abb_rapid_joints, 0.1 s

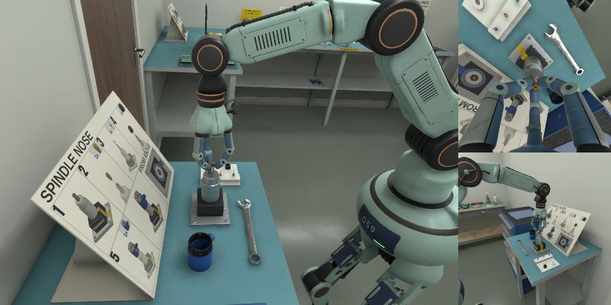R joints 18 30 71 8 73 -110, 542 -151 158, -1 9 -100, 0 100 9, 12, tips 0 -13 146, 13 7 147, -12 7 146. Torso joints 254. Camera 735 379 553, -34 -77 -54, -93 37 7
MoveAbsJ [17.8,30.1,70.8,7.8,73.0,-110.1], vmax, fine, tool0;
g_MoveTo 11.6;
Set_thumb [0.0,-12.5,146.2];
Set_index [12.7,7.3,146.9];
Set_middle [-12.3,7.2,146.4];
Set_torso [254.5];

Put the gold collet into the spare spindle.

MoveAbsJ [17.8,30.1,70.9,7.8,73.0,-110.1], vmax, fine, tool0;
g_MoveTo 23.7;
Set_thumb [0.0,-19.6,146.3];
Set_index [17.8,9.9,146.9];
Set_middle [-16.9,9.6,146.6];
